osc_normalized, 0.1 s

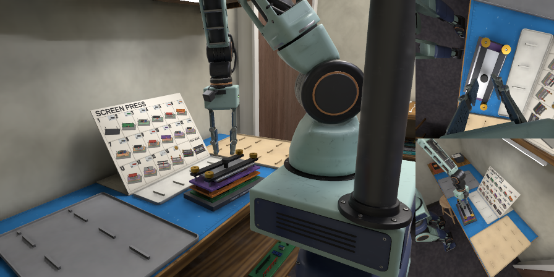R 373 -151 148, -1 0 -100, 90 43 -1, 37. Base. Camera -140 562 430, 60 -75 -28, -79 -62 -5

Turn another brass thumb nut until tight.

[0.010, -0.083, 0.002, 0.003, -0.005, 0.356, 0.46, 0.000, 0.000, 0.000]
